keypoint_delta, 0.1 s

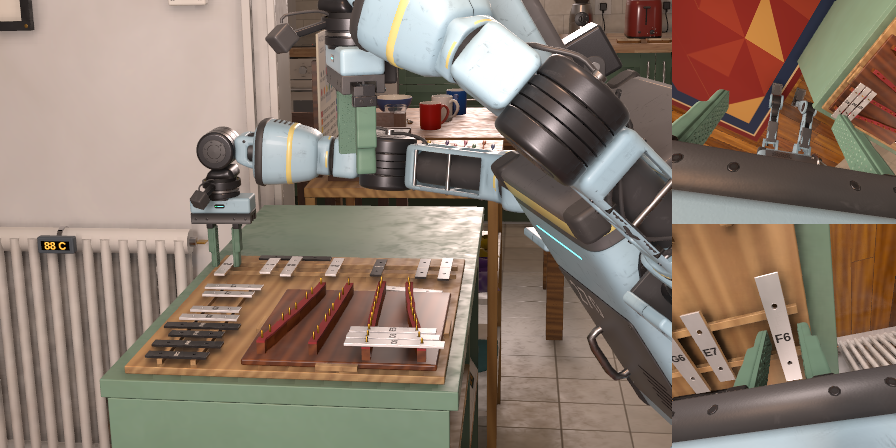R -217 567 1978, 1 100 0, -99 1 16, 29. L 16 235 1239, 0 100 0, -15 0 99, 110. Base. Camera 600, -1 25 97, 100 3 0

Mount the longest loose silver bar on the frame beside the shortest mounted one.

R500500500471500505529500495 B500500500
